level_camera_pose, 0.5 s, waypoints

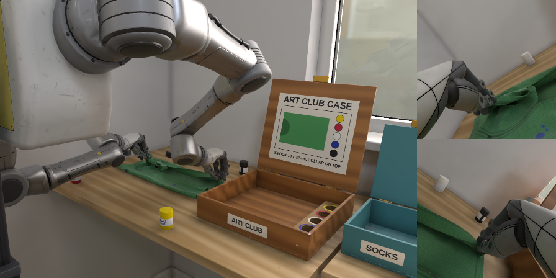R 43 430 1181, 29 89 34, 58 -45 68, 0, tips 17 43 135, 26 55 136, 7 54 137, -11 51 132. L -239 414 1329, 27 82 50, -39 57 -72, 0, tips 19 -54 133, 28 -58 137, 5 -44 130, -11 -51 131. Base. Camera 471, 1 25 97, 100 -2 0
R511608545529589534558455568000t500500500i500500500m500500500r500500500 L440603582527582550461557428000t500500500i500500500m500500500r500500500 B500500500

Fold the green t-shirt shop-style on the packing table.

R510608545530589535558454568000t505539480i494479490m498487492r500501500 L440605582527582551461558428000t503468482i491525489r500499500
